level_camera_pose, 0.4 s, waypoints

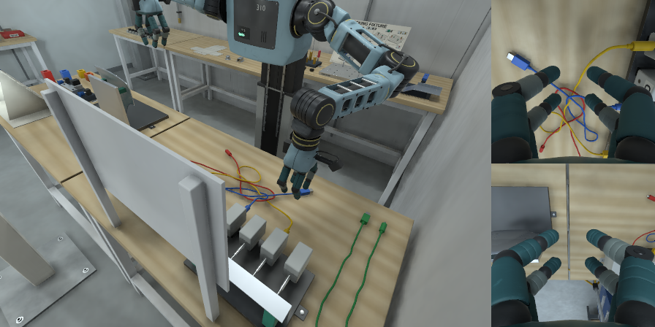R -301 212 896, 0 100 0, 80 0 -60, 29, tips 19 -23 131, 19 22 131, -19 23 131, -19 -23 131. L 139 443 445, 0 100 -1, -62 0 -79, 28, tips 19 22 131, 19 -22 131, -19 -22 131, -19 22 131. Base. Camera 1360, 1 64 77, 100 -2 0
R425553474500600500580500440029t500500500i500500500m500500500r500500500 L535611361500600499438500421028t500500500i500500500m500500500r500500500 B500500500

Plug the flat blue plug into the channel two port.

Ri500501500 L535610367500600500409500459028
